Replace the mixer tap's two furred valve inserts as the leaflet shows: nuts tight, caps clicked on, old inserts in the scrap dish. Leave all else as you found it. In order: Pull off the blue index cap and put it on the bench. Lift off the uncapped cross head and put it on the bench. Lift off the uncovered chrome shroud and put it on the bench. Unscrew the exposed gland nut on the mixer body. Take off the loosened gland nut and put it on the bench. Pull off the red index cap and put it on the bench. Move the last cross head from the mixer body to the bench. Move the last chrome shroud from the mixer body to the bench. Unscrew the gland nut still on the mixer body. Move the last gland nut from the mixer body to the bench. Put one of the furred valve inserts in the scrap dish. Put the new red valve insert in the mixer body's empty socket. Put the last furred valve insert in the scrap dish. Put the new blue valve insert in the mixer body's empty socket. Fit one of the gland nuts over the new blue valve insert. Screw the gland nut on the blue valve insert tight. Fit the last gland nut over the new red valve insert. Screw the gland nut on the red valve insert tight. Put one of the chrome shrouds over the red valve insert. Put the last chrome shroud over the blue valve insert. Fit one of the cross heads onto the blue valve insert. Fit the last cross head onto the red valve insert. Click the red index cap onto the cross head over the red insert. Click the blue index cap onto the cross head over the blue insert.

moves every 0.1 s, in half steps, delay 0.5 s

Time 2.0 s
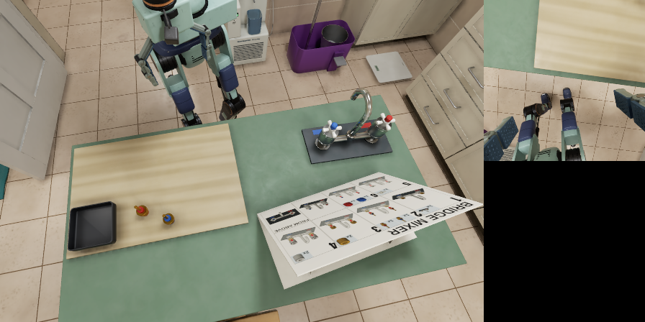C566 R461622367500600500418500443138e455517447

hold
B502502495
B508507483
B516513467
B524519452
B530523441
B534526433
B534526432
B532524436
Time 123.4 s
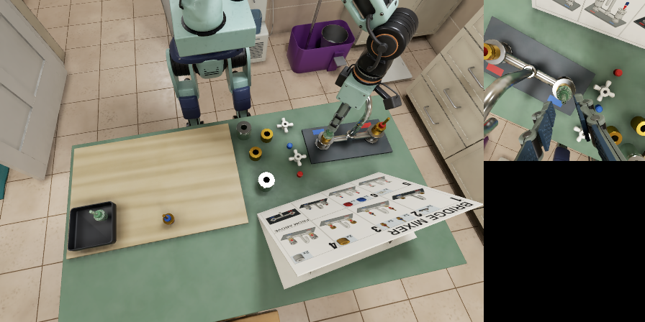C566 R568649348501600500441500419033e505538395

hold
hold
R498498501500500500476
hold
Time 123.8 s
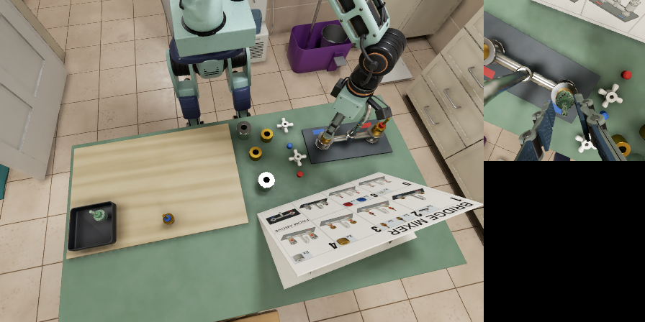C566 R569661348500600500441500419033e508543391

R500500500
hold
hold
hold
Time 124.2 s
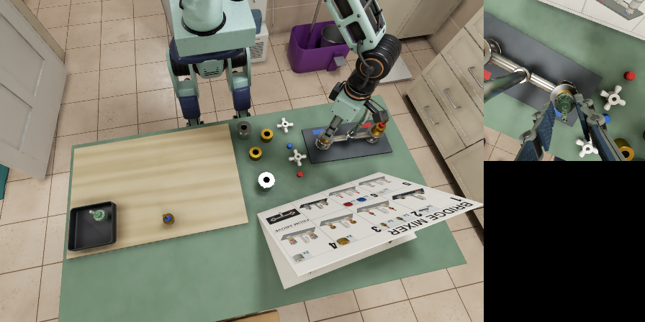C566 R568662348500600500441500419031e509543391

hold
hold
R500474500
R497448499
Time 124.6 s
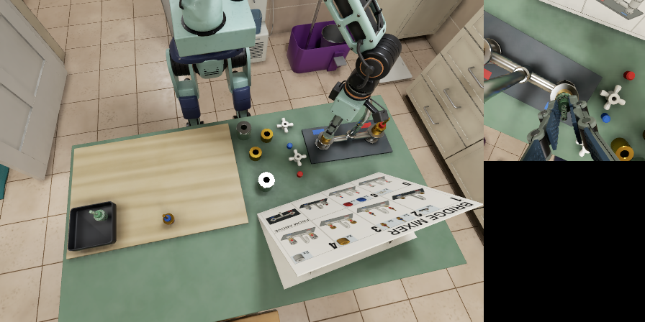C566 R568662348500600500441500419016e509543391

R485444495
R468456489
R435476476
R404492463
R387498457
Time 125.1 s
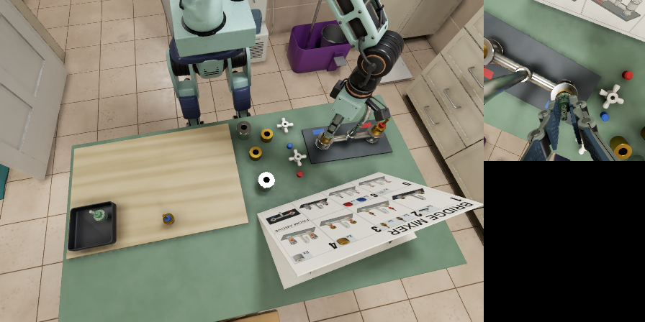C566 R568657348500600500441500419016e507541393

R384498456
R384500456
R384500456
R383498455499500503500
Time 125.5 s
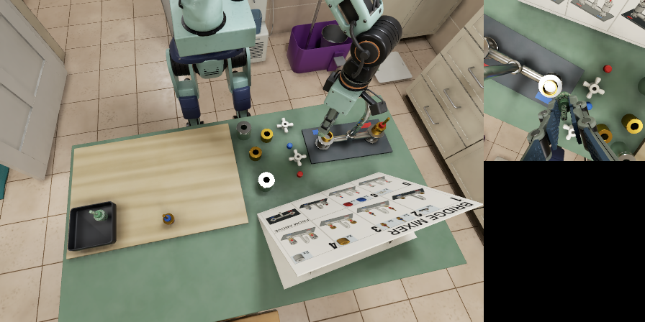C566 R555651343501600500441500419016e498536394

R384500456
R387500457
R382500457
R382498457
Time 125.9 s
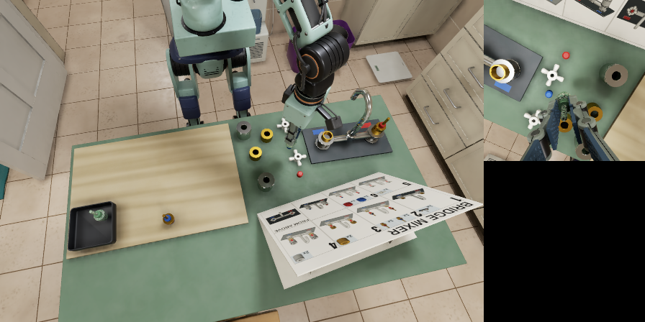C566 R530651333501600500441501419016e486532393

R384498456
R386500455
R383500455
R384500456
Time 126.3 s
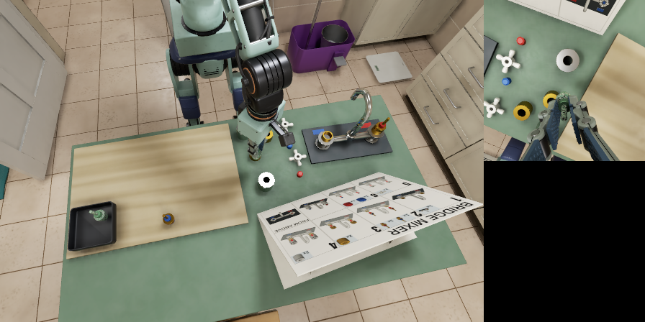C566 R505651324500600500441500419016e476532391

R384498456
R382500457
R384500456
R384500456
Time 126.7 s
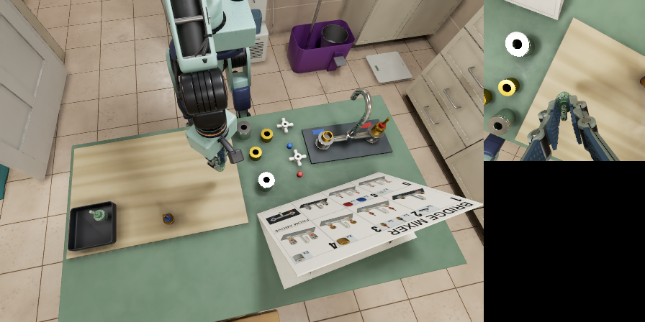C566 R479651314500600501441501419016e466534387

R384500456
R384500456
R384498456
R384498456
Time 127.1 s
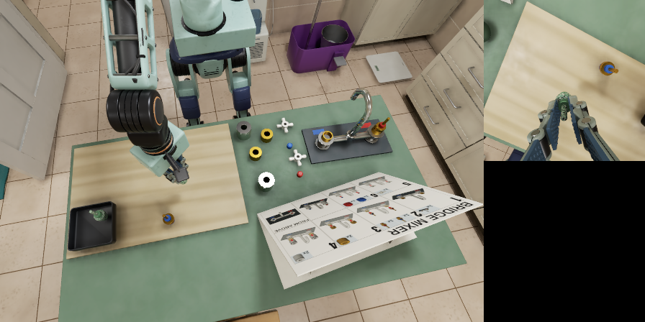C566 R454650304501600501441501419016e456539382

R390500458
R411502466
R437500476
R470498488
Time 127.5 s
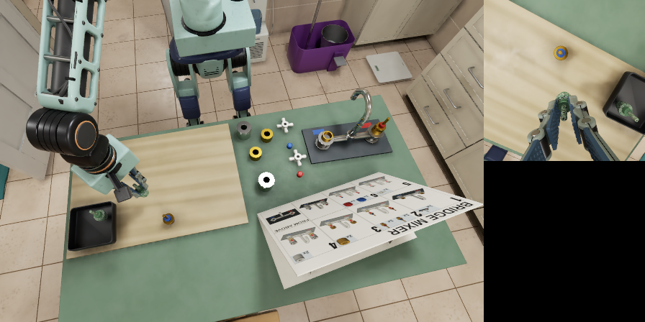C566 R429650294501600501441501419016e445549375

R491498496
hold
hold
hold
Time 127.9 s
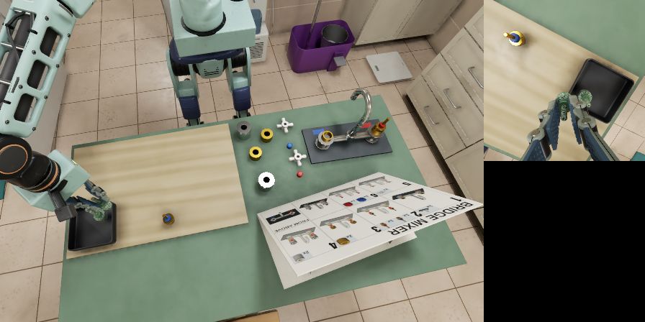C566 R409650287501600501441501419016e436563368

B500496500
B500488500
B500480500
B500474500
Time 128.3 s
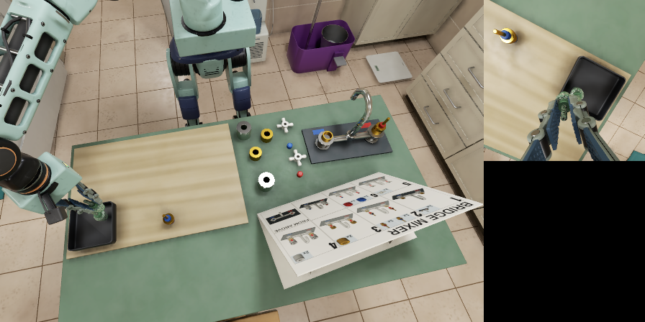C566 R408650286500600500441500419016e436563368

B500470500
B500471500
B500474500
B500480500
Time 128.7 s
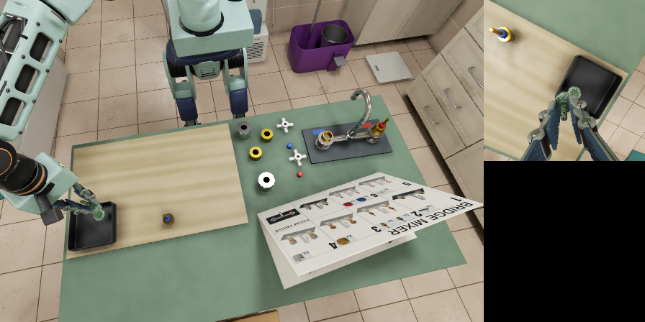C566 R403650285500600500441500419016e431563367

B500488500
hold
hold
hold
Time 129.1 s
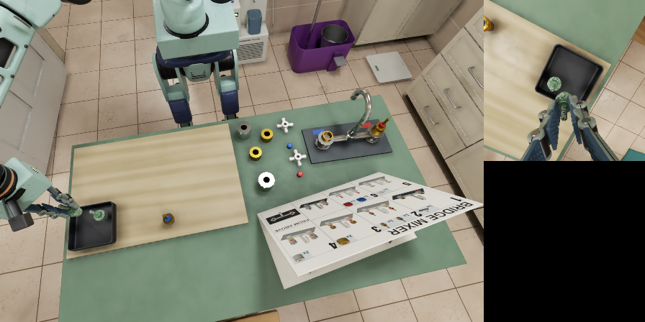C566 R391650283500600500441500419016e419563365

R500500500
hold
hold
R500520500
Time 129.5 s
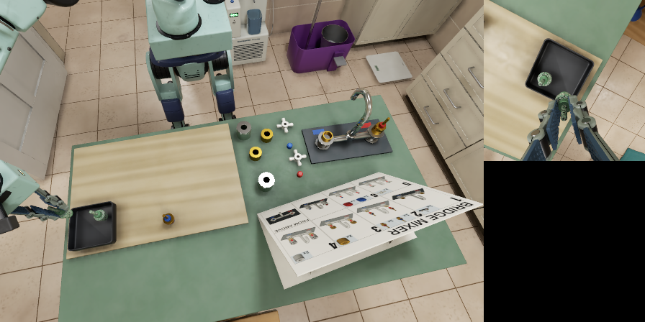C566 R388650282500600500441500419016e416563364

R500542500
R500564500
R500570500
R500566500
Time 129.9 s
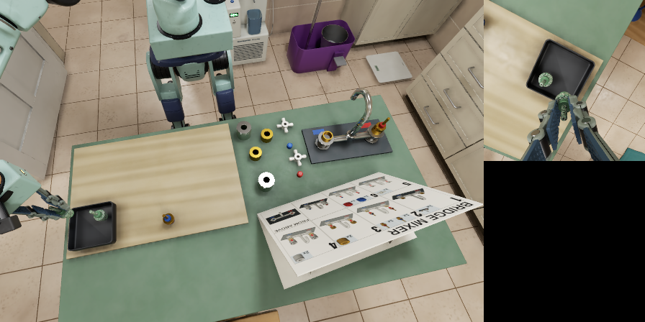C566 R388650282500600500441500419016e416563364

R500556500
R500536500
R500522500500500500515
R499508498500500500513
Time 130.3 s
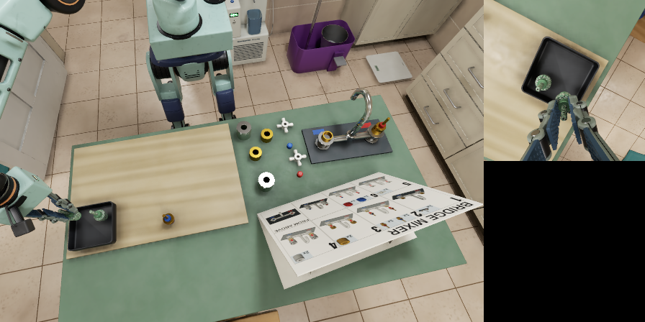C566 R388662282500600500441500419016e415568362

hold
hold
hold
hold
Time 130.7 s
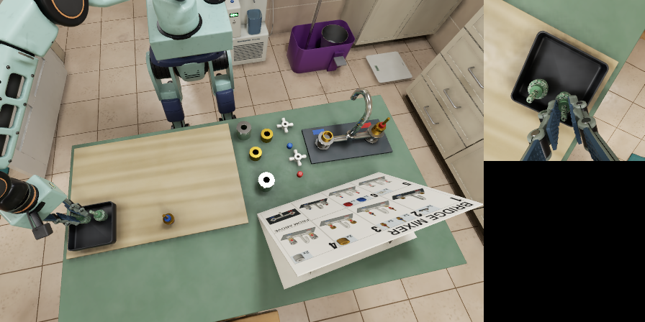C566 R388671282500600500441500419019e415571361

R501476502
R501448502500500500503
R502426499
R507424500
R528446500
R552474502
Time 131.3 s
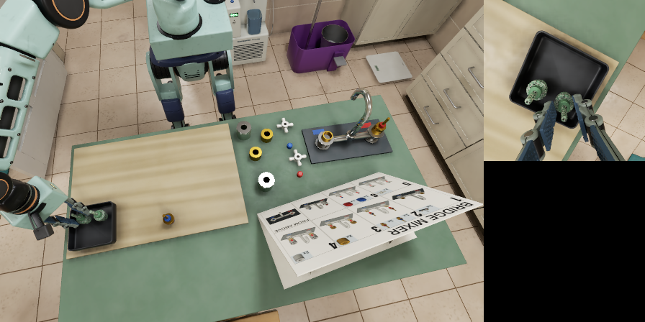C566 R388671282500600501441501419030e415571361

R582496501
R602504500
R614508501
R614508501
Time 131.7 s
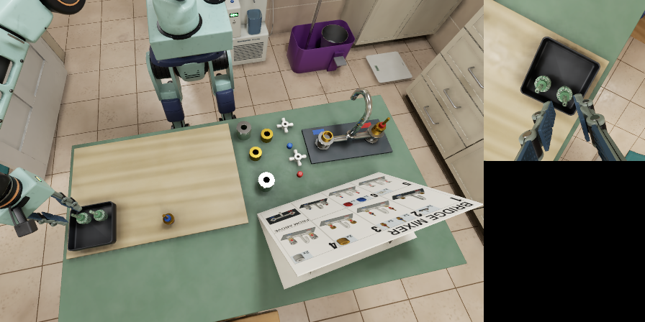C566 R390656282500600500441500419033e417564364

R614508501
R617508501
R616508500
R607506500
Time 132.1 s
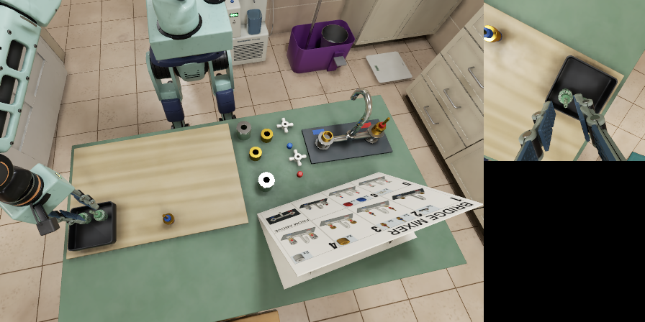C566 R409655283500600500441500419033e427557364

R586506501
R561504501
R531502501
hold
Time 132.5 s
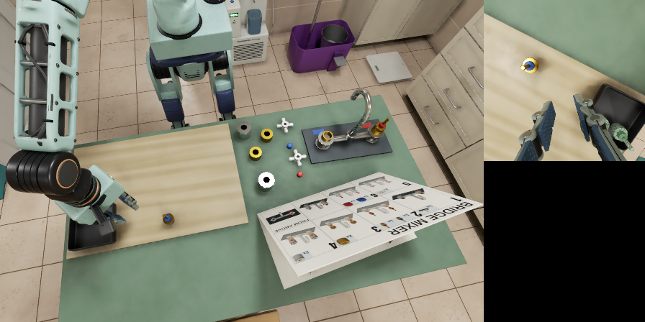C566 R434657283500600500441500419033e438554364

hold
hold
R492518498
R488536495
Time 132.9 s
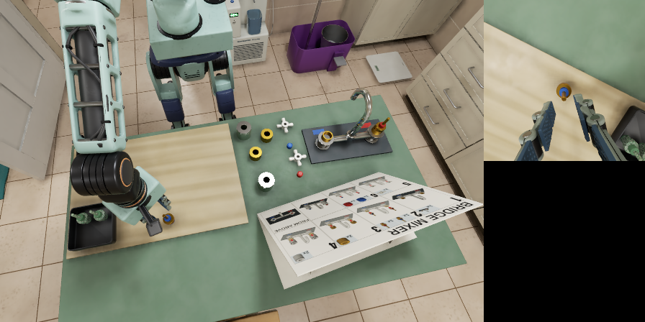C566 R450658283500600500441500419033e445553364

R489554497
R496560498
R500548500
R500530500
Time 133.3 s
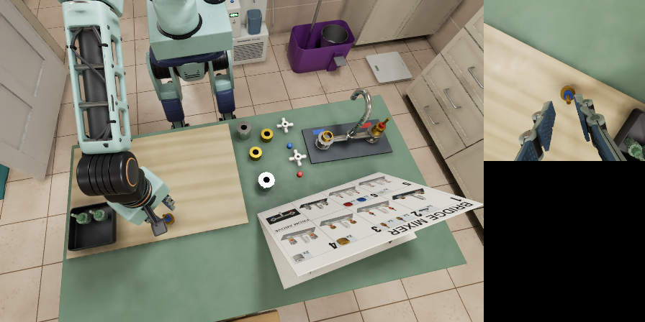C566 R451658283500600500441500419033e444554363

R500514500
R500504500
hold
R500498500498500501476
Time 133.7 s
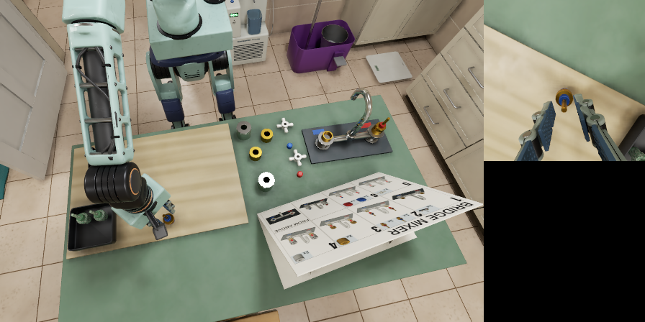C566 R449670283500600501441501419032e444559360

hold
hold
hold
hold
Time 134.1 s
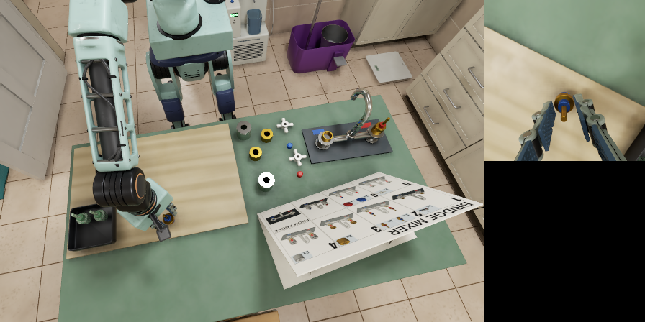C566 R449673283500600501441500419033e444560359

hold
hold
hold
R501474502
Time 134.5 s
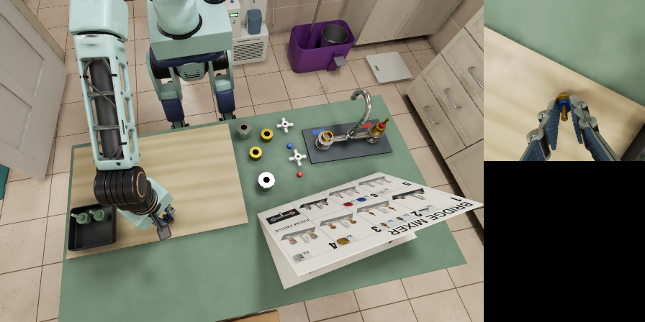C566 R449672283500600500441500419017e444560360

R505450504
R524448514
R549464525
R577478541
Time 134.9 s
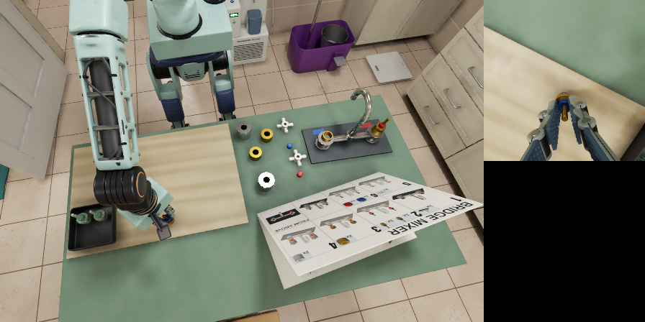C566 R449672283500600500441500419016e444560360

R600486553
R610488558
R610488558502498499500
R611488560
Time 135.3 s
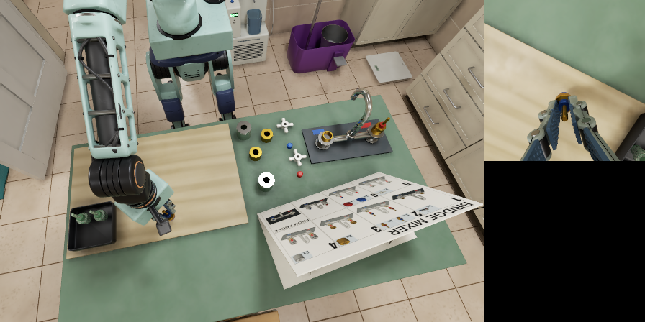C566 R454663286500600499441499419016e446553364

R609490559502500499500
R610488558
R609488556
R611488560
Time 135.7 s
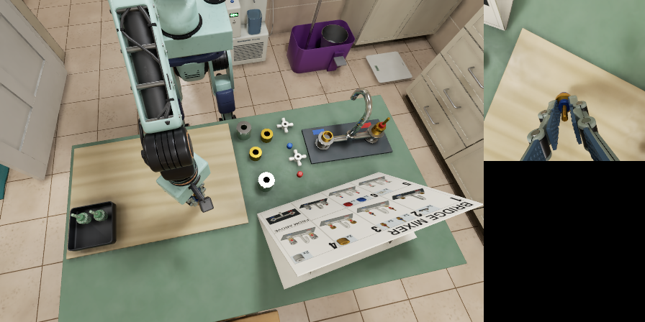C566 R477660298500600499442499419016e457545371

R610490561
R609488559
R610488558
R613488559
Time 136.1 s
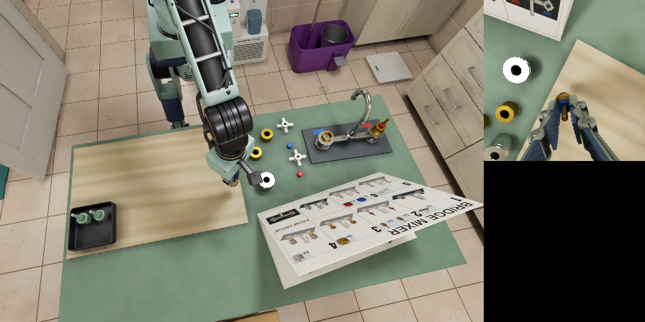C566 R501658311500600500441500419016e467541377

R610490558
R610488558
R611488560
R609488559
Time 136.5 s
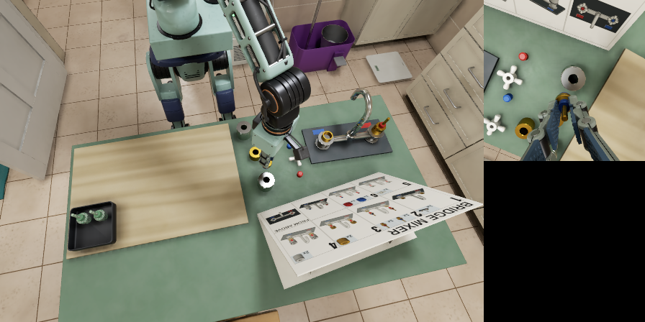C566 R525655324500600500441500419016e478540383

R604490555
R585492546
R560494532
R531496517
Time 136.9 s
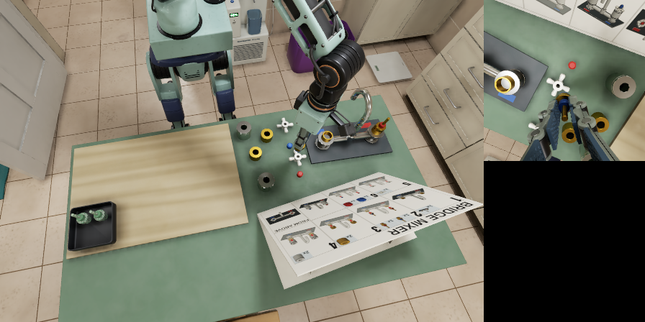C566 R549653337499600500441500419016e489543387

hold
hold
hold
R497520499
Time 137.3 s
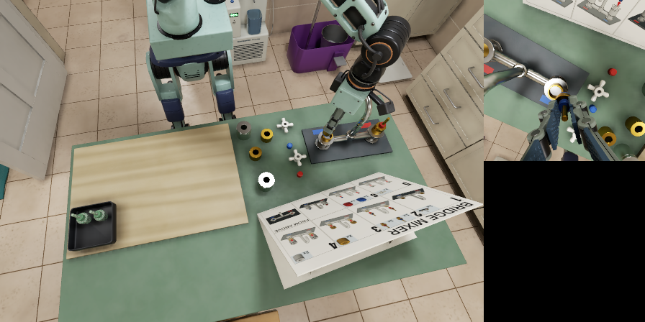C566 R568651347499600500442499419016e499548391

R497540499
R497542499
R500530500
R500526500
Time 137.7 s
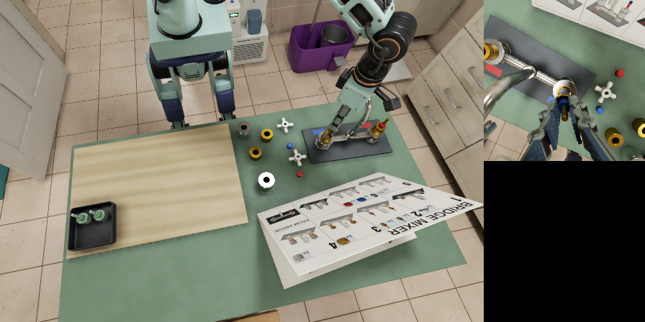C566 R569651348500600500442500419016e499548391

R500526500
R500516500
hold
hold
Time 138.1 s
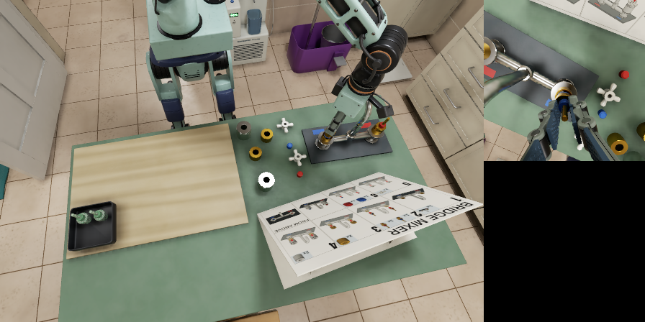C566 R568659348500600500442500419016e501550390

R500502500500500500515
R500502500500500500513
hold
hold
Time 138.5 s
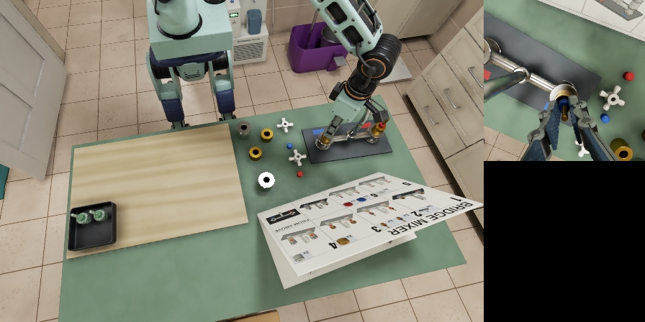C566 R568662348500600500442500419016e502552389

hold
hold
R500472500
R500444500500498500524
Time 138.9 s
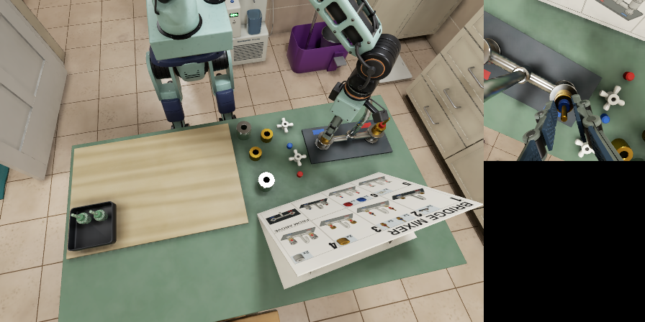C566 R568663348500600500442500419029e502552389

R496424500500486500500
R489426502500472500500
R470454504500458500500
R442494508501446502500
R416530510501430502500
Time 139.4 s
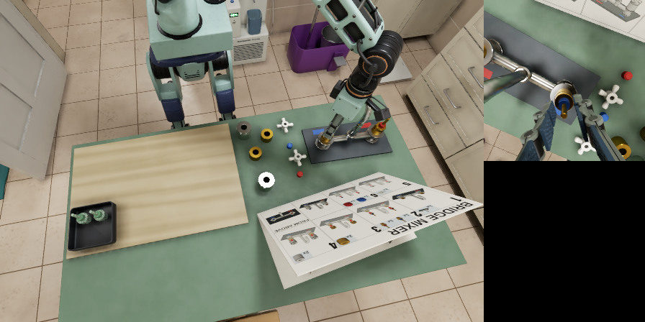C566 R568657348500600500442500419030e500549390

R401552514500420500500
R397562514500416500500
R397568514501414502500
R400572515501414502500
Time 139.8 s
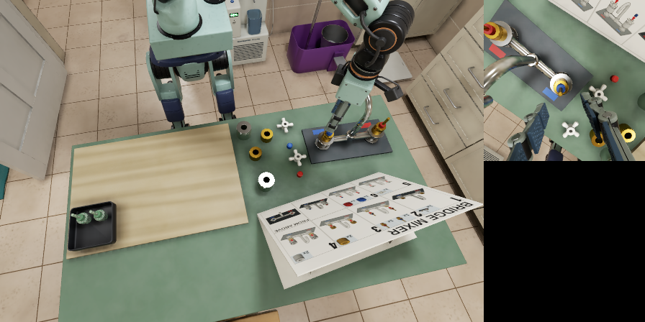C566 R561647349500600500469500405053e492542392

R406570513501418502500
R421556511501432502500
R447538508500452500500
R471520505500474500500
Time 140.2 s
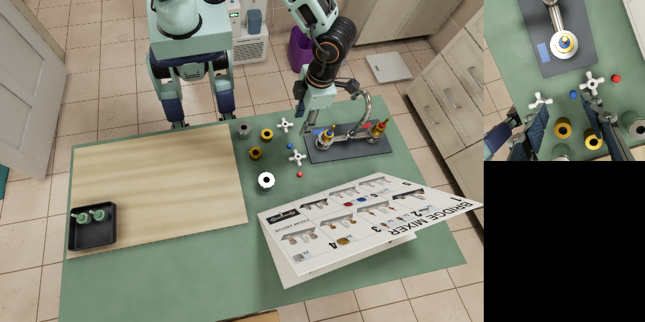C566 R539660352500600500531500405053e479537389

hold
hold
hold
R502518499
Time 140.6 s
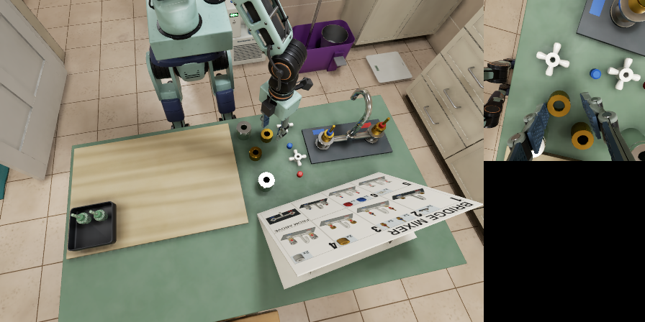C566 R523672354501600500573500432054e471537384

R503534501
R501534502
R500524500
hold
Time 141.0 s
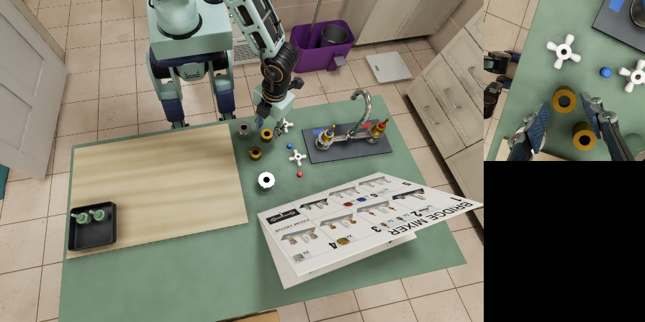C566 R521673354500600500576500435053e470537384

hold
R500500500
R500500500498500501476
hold
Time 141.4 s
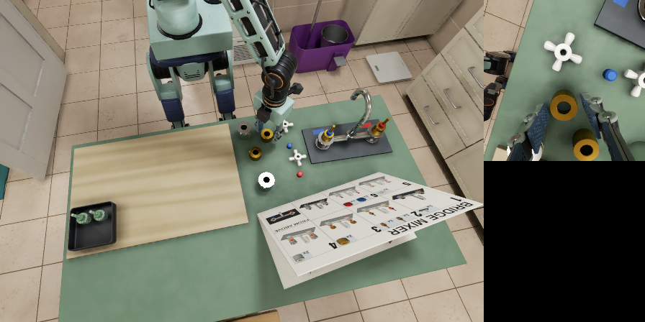C566 R521679355500600501576500435054e473540381

R500500500500500500500
hold
hold
hold
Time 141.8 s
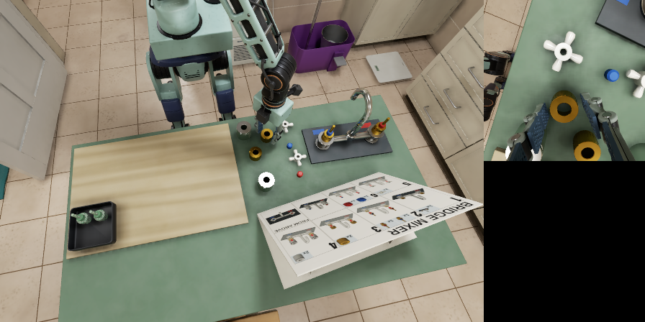C566 R521680354500600500576500435051e474540381

hold
hold
R500472500500496500500
R503446501500490500500
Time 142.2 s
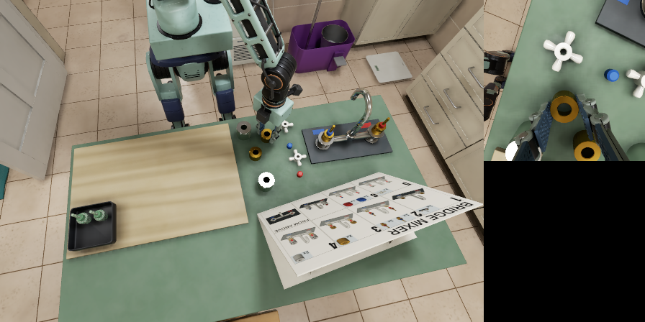C566 R522680355500600500576500435039e474540381

R518432499500472500500
R540434493500452500500
R572436488501438502500
R598438485501428502500
R609440485500424500500
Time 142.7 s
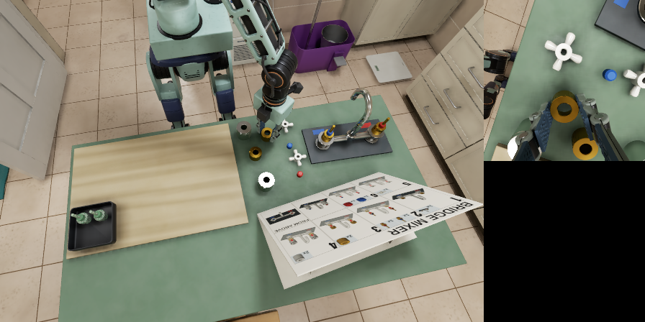C566 R522674355500600500578500437039e471537383

R611440484500426500500
R609440485499426498500
R605448485499428498500
R589468485499440498500
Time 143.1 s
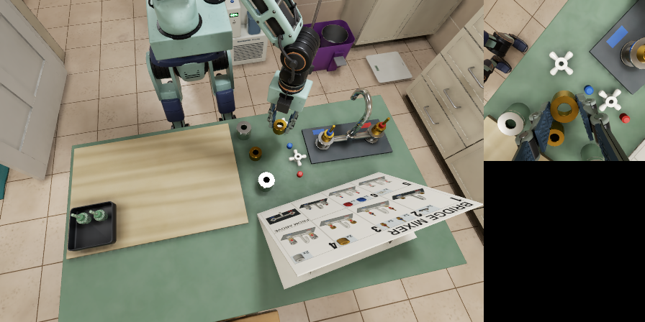C566 R536660352500600500597500477039e471538382

R566486489499458498500
R535498496499478498500
R511498498
hold
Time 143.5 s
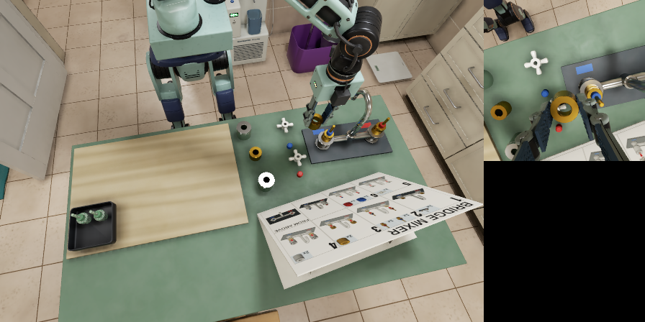C566 R559647349499600500595500532039e481548377

hold
R501526502500484500500
R501554502500468500500
R500566500500460500500
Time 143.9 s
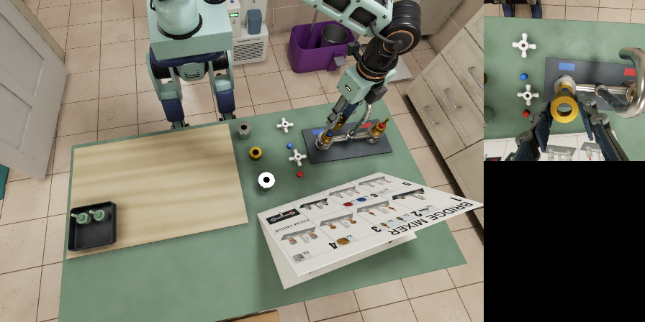C566 R568646348500600500586500550039e488554375

R500562500500460500500
R500550500500468500500
R500536500499478498500
R499526498499488498500
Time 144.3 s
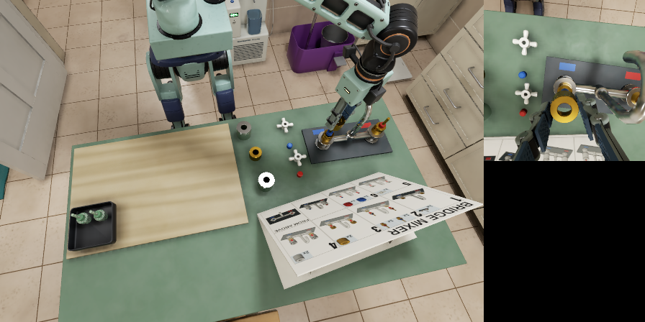C566 R568651348500600500580500560039e488556374

R498522501500492500500
R499514498
R499506498
hold
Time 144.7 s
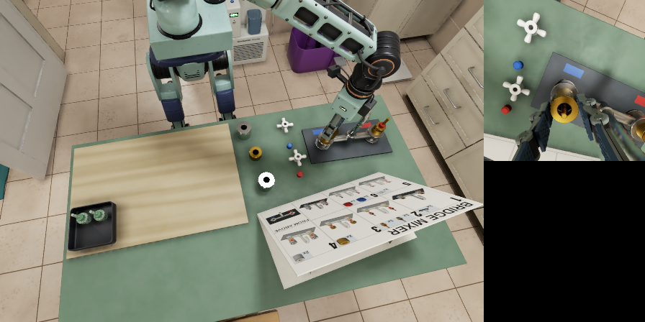C566 R569662348500600500563500578039e489561370

hold
R499506498500534500500
R499506498500570500500
R499506498500594500500
R499504498500610500500
